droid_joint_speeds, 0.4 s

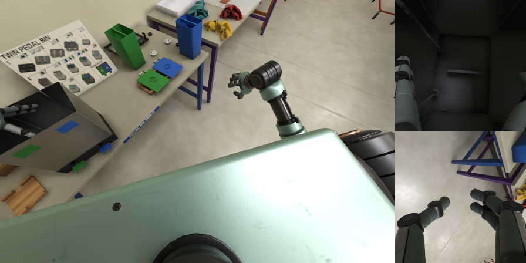R joints 2 33 124 27 -87 18, 519 -330 173, 57 0 -82, 82 0 57, 32, tips 0 -25 146, 12 24 147, -12 24 146. L joints 23 61 76 86 -93 19, 521 507 231, 28 -45 -85, -88 -47 -5, 126, tips 0 93 131, 12 -83 143, -12 -83 144. Torso joints 705. Base. Camera 111 -16 684, 40 -11 -91, -27 -96 0

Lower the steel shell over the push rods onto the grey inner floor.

[0.00, 0.00, 0.00, 0.00, 0.00, 0.00, 0.75, 0.000, 0.000, 0.000, 0.000, 0.000, 0.000, 0.000, 0.000, 0.000, 0.00, 0.00, 0.00, 0.00, 0.00, 0.00, 0.00, 0.000, -0.071, 0.093, 0.000, 0.107, 0.069, 0.000, 0.106, 0.069, 0.000, 0.000, 0.000, 0.000]
